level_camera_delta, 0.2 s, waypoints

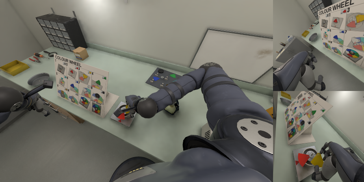R -43 499 286, -18 98 2, -31 -8 95, 27, tips 16 18 107, 16 76 108, 6 44 66, -10 42 58, -22 41 53. L -428 423 246, 0 100 0, 69 0 -72, 30, tips 16 -16 107, 16 -78 107, 6 -43 74, -10 -40 66, -21 -39 60. Head -24 50. Camera 602, 0 77 64, 100 0 0

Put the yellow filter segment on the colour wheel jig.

R494517494501496501485t500504499i501495499m500500501r500500500l500500500 L500500500500500500501t500500500i500500500m500500500r500500500l500501499
